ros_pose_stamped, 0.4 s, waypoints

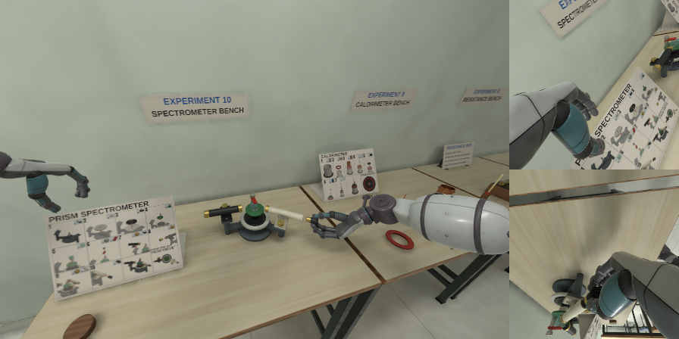R 633 -356 1010, 48 88 -4, -23 9 -97, 16, tips 22 42 153, 34 77 154, 9 79 155. L 663 517 1207, 0 0 -100, -94 34 0, 52, tips 21 -22 153, 33 -94 154, 9 -95 154. Base. Head -9 29. Camera 144 -14 1556, 87 -13 -48, -15 -99 0
right_pose: {position: {x: 0.6331, y: -0.3562, z: 1.0101}, orientation: {x: -0.670, y: 0.264, z: -0.087, w: 0.688}}
right_gripper: {position: 0.0159}
right_thumb: {thumb_x: 0.0215, thumb_y: 0.0416, thumb_z: 0.1529}
right_index: {index_x: 0.0339, index_y: 0.0767, index_z: 0.1543}
right_middle: {middle_x: 0.0091, middle_y: 0.0790, middle_z: 0.1545}
left_pose: {position: {x: 0.6627, y: 0.5170, z: 1.2071}, orientation: {x: -0.576, y: 0.817, z: 0.001, w: 0.001}}
left_gripper: {position: 0.0519}
left_thumb: {thumb_x: 0.0214, thumb_y: -0.0219, thumb_z: 0.1531}
left_index: {index_x: 0.0333, index_y: -0.0938, index_z: 0.1543}
left_middle: {middle_x: 0.0090, middle_y: -0.0945, middle_z: 0.1542}
base: {forward: 0.0000, left: 0.0000, turn_left: 0.000}
head: {pan: -0.150, tilt: 0.503}

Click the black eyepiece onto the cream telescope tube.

right_pose: {position: {x: 0.6364, y: -0.3502, z: 1.0104}, orientation: {x: -0.666, y: 0.273, z: -0.088, w: 0.688}}
right_gripper: {position: 0.0008}
right_thumb: {thumb_x: 0.0226, thumb_y: 0.0649, thumb_z: 0.1448}
right_index: {index_x: 0.0314, index_y: 0.0656, index_z: 0.1503}
right_middle: {middle_x: 0.0082, middle_y: 0.0651, middle_z: 0.1485}
left_pose: {position: {x: 0.6626, y: 0.5171, z: 1.2072}, orientation: {x: -0.576, y: 0.817, z: 0.001, w: 0.001}}
left_gripper: {position: 0.0524}
left_thumb: {thumb_x: 0.0211, thumb_y: -0.0213, thumb_z: 0.1529}
left_middle: {middle_x: 0.0093, middle_y: -0.0951, middle_z: 0.1544}
base: {forward: 0.0001, left: 0.0001, turn_left: 0.000}
head: {pan: -0.152, tilt: 0.503}
